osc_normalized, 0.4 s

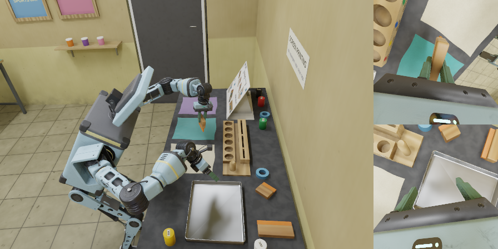R 619 -234 146, 52 8 -85, 44 -88 18, 96. L 577 226 144, -13 -11 -99, -96 -24 15, 22. Base. Camera 619 -1171 1112, -8 81 -58, 100 4 -9

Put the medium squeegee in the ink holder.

[0.096, -0.117, -0.072, 0.090, 0.156, -0.330, -0.75, 0.085, 0.187, -0.051, 0.060, -0.096, -0.190, 1.00, 0.000, 0.000, 0.000]
